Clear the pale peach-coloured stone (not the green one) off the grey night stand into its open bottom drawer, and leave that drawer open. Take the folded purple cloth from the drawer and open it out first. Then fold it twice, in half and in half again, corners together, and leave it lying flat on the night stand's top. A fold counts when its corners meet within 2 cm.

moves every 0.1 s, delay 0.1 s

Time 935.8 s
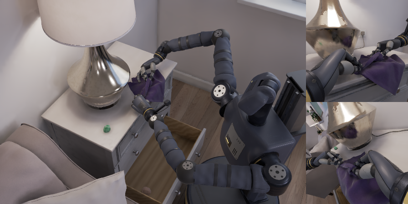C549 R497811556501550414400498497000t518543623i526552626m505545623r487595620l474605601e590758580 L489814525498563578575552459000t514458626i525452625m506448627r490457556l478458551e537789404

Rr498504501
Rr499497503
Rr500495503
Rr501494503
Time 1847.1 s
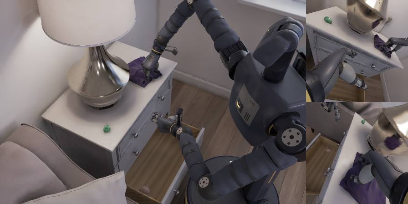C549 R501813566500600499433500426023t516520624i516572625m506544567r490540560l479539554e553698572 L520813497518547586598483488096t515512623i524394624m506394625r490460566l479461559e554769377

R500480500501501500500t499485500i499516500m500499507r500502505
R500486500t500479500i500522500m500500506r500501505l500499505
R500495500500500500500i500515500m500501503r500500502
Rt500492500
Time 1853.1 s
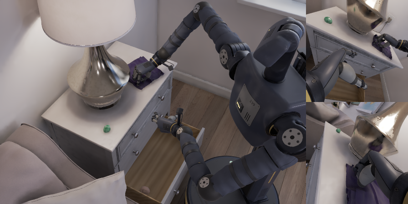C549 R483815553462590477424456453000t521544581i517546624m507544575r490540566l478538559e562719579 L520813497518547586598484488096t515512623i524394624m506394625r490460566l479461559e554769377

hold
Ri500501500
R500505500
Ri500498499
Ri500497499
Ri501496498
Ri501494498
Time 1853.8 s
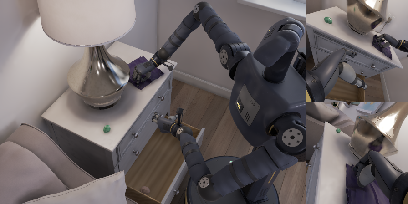C549 R483815553462590477424455453000t521544581i518546623m507544575r490540566l478538559e562719579 L520813497518547586598484488096t515512623i524394624m506394625r490460566l479461559e554769377

Ri501494498
R501498500i501493497
R502490500i501492497
R501484500500501499500i501496498
R500482500i499505502
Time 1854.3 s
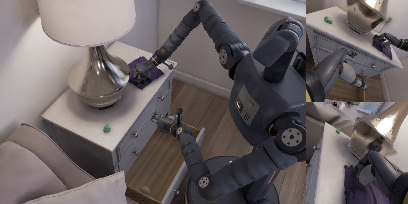C549 R483813553463590477423456453000t521544581i519540621m507544575r490540566l478538559e562717579 L520813497518547586598483488096t515512623i524394624m506394625r490460566l479461559e554769377

R500488500
Ri499508503
hold
hold
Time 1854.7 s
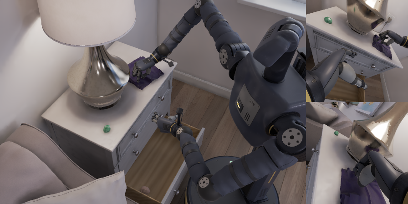C549 R483809553463590478423457454000t521544581i518546624m507544575r490540566l478538559e563712579 L520813497518547586598483488096t515512623i524394624m506394625r490460566l479461559e554769377

R494500509
R488499518
R484499524
R483500526
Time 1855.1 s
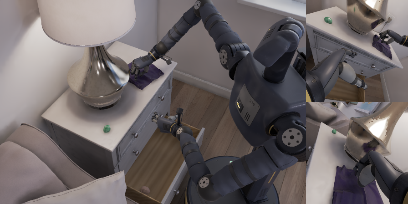C549 R479809558463590478423457454000t521544581i518548624m507544575r490540566l478538559e562714579 L520813497518547586598483488096t515512623i524394624m506394625r490460566l479461559e554769377

R482500526
R482500526
R483501525500500501500
R484503523
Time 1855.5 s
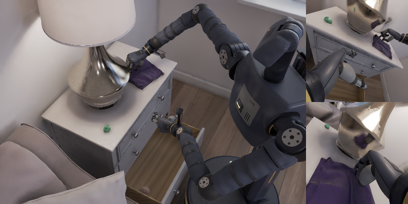C549 R472809570463590477423456454000t521544581i518548624m507544575r490540566l478538559e561721579 L520813497518547586598483488096t515512623i524394624m506394625r490460566l479461559e554769377

R489509514
R494515504
R494512496
R493507493
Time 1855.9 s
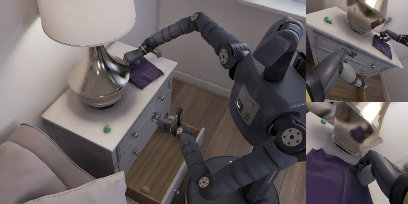C549 R467814575463590477423456454000t521544581i518548624m507544575r490540566l478538559e559732577 L520813497518547586598483488096t515512623i524394624m506394625r490460566l479461559e554769377

R493505492
R494504493
R496502496
Ri499500500
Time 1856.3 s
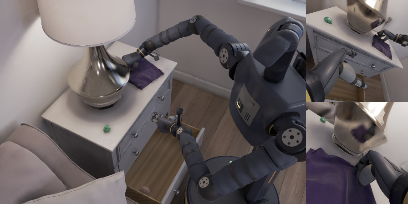C549 R464815572462590477423456454000t521544581i518548624m507544575r490540566l478538559e558736576 L520813497518547586598483488096t515512623i524394624m506394625r490460566l479461559e554769377

Ri499499500
hold
hold
hold
hold
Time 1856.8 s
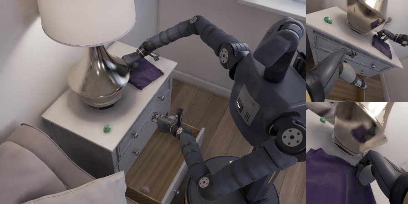C549 R464815572462590477423456454000t521544581i517547624m507544575r490540566l478538559e558736576 L520813497518547586598483488096t515512623i524394624m506394625r490460566l479461559e554769377

Ri500501500
R500503500
hold
R500504500i500498500
Ri500497499
hold
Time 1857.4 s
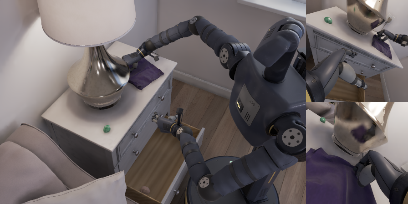C549 R464815572462590477423456454000t521544581i517546624m507544575r490540566l478538559e558736576 L520813497518547586598484488096t515512623i524394624m506394625r490460566l479461559e554769377

R500505500i500499499
Ri500498499
hold
R501505500i500497499
Ri501496498
Ri501495498
hold
R501504500i501494497
R501497500i501493497
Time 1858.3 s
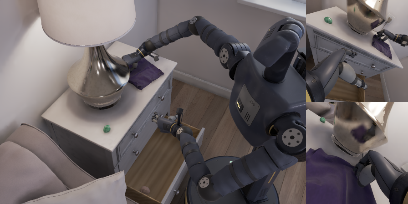C549 R464815572462589477423455454000t521544581i518545623m507544575r490540566l478538559e558736576 L520813497518547586598483488096t515512623i524394624m506394625r490460566l479461559e554769377

R501488500501500499500i501493497
R500483500i500498500
R500483500i499506503
R501490500i499507503
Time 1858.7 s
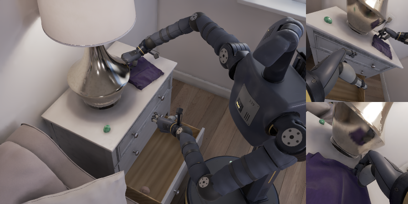C549 R464811572463590478423456454000t521544581i518541622m507544575r490540566l478538559e559732577 L520813497518547586598483488096t515512623i524394624m506394625r490460566l479461559e554769377

R500496500500499499500i499503501
Ri500502501
R500500500500500500500
Ri500502501
